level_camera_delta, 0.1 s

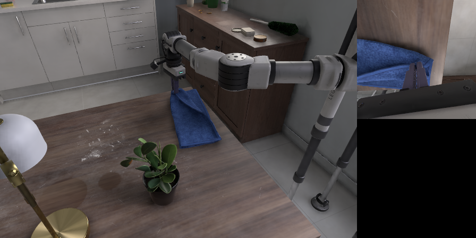R -32 524 925, 1 100 0, -52 0 86, 4. Camera 1321, -2 60 80, 100 3 0

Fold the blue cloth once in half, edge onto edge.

R472502487500509500496
